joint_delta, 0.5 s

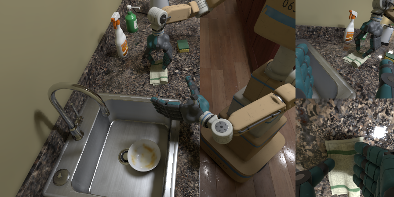R joints 13 42 95 -137 105 47, 457 -459 922, 1 -1 -100, -77 64 -1, 43, tips 0 -37 180, 43 32 184, 14 32 184, -14 32 184, -43 32 184. L joints 45 -5 33 89 -74 -1, 592 -168 991, 0 -99 -11, -97 -2 23, 156, tips 0 97 180, 43 -93 183, 14 -93 183, -14 -93 183, -43 -93 183. Torso joints 630. Camera 974 258 1650, -32 -56 -77, -81 58 -8

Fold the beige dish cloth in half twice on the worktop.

R533453516438525510501t500500500i500501500m500501500r500501500l500501500 L499500501499500500500
